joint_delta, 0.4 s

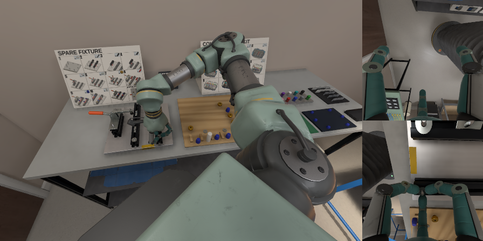R joints 98 47 -113 125 -121 87 -65, 400 -213 49, 1 0 -100, 46 -89 0, 15, tips 0 -16 132, 13 7 132, -13 8 132. L joints -3 127 24 125 -79 100 -80, 307 333 323, 0 0 -100, 0 -100 0, 142, tips 0 82 147, 71 -41 147, -71 -41 147. Torso joints 379. Base. Head -43 49. Camera 82 -52 551, 48 -45 -75, -68 -74 0

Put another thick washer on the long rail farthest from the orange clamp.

R499500499500499499501508t500495500i504503500m496502500 B500500500
